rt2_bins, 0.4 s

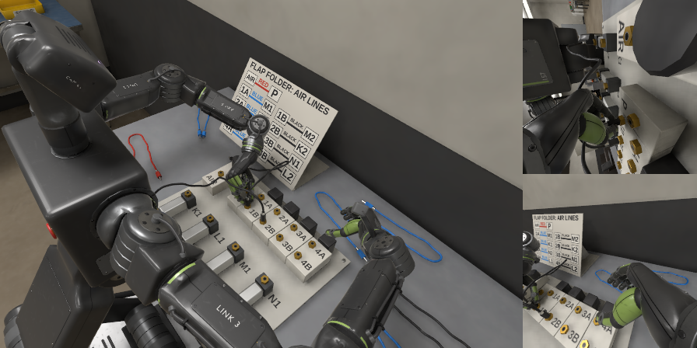R 469 -333 158, -11 67 -73, 99 17 1, 60, tips 15 10 125, 21 84 125, 4 85 125, -12 85 122, -28 87 110. L 382 -76 70, -17 -76 -62, 97 -24 3, 1, tips 15 -35 124, 16 -57 125, 7 -45 63, -10 -43 56, -22 -42 51. Base. Camera -28 -564 826, 48 51 -71, 76 -64 6

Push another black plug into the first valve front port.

0 128 128 128 128 128 128 96 128 128 128 128 128 128 128 128 128 128 128 128 128 128 128 127 128 128 128 128 128 255 128 128 128 128 128 128 128 128 128 128 128 128 128 128 128 128 128 128
